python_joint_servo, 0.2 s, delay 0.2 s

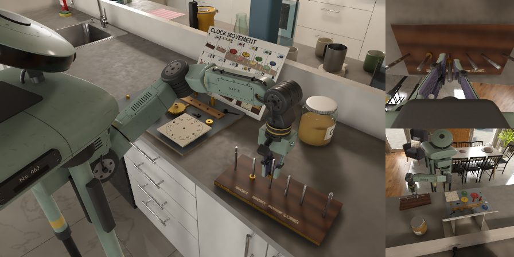R joints 14 114 82 89 -114 -98 -97, 467 -464 97, 0 -1 -100, -16 -99 1, 16. Torso joints 615. Base. Camera -160 -618 719, 66 45 -60, 53 -85 -5
arm.servo_j([0.245, 1.994, 1.423, 1.546, -1.988, -1.710, -1.690])
arm.gripper.move(0.016)
torso.move(0.615)
base.move(0.000, 0.000, 0.000)

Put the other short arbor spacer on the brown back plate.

arm.servo_j([0.231, 1.944, 1.460, 1.606, -1.949, -1.659, -1.713])
arm.gripper.move(0.008)
